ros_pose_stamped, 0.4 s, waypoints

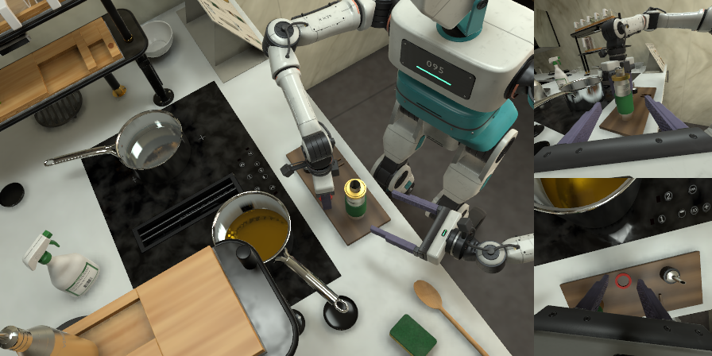R 492 -80 31, 0 0 -100, -64 -77 1, 66. L 460 104 112, 16 -97 -17, -99 -17 0, 100. Base. Camera 885 374 1281, -23 -43 -87, -68 71 -17
right_pose: {position: {x: 0.4922, y: -0.0799, z: 0.0314}, orientation: {x: 0.940, y: -0.341, z: -0.002, w: 0.002}}
right_gripper: {position: 0.0656}
left_pose: {position: {x: 0.4604, y: 0.1035, z: 0.1125}, orientation: {x: 0.584, y: -0.495, z: 0.491, w: 0.415}}
left_gripper: {position: 0.1000}
base: {forward: 0.0000, left: 0.0000, turn_left: 0.000}

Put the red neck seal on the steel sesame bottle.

right_pose: {position: {x: 0.4908, y: -0.0808, z: 0.0224}, orientation: {x: 0.938, y: -0.345, z: -0.002, w: 0.002}}
right_gripper: {position: 0.0274}
left_pose: {position: {x: 0.4605, y: 0.1036, z: 0.1125}, orientation: {x: 0.584, y: -0.495, z: 0.491, w: 0.415}}
base: {forward: -0.0003, left: 0.0000, turn_left: 0.000}
